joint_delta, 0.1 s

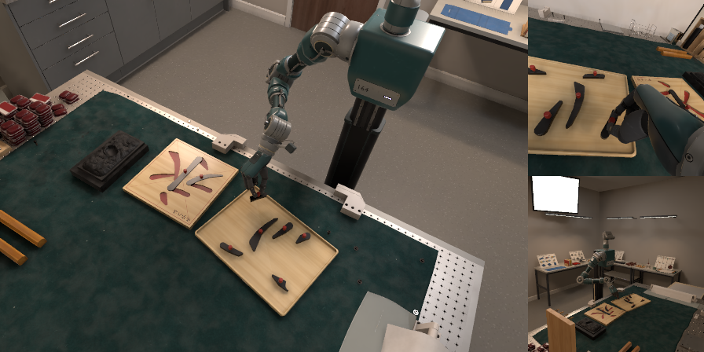R joints -22 34 -9 129 1 -60 69, 406 -194 873, 24 31 -92, 87 -49 7, 2, tips 15 33 124, 16 56 126, 7 44 67, -10 41 60, -21 40 54. Torso joints 783. Base. Camera 1005 107 1811, -56 -26 -78, -50 86 7

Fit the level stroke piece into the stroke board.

R499501501501501500500498t501506499i501493498m500500501r500500500l501500500 B500500500
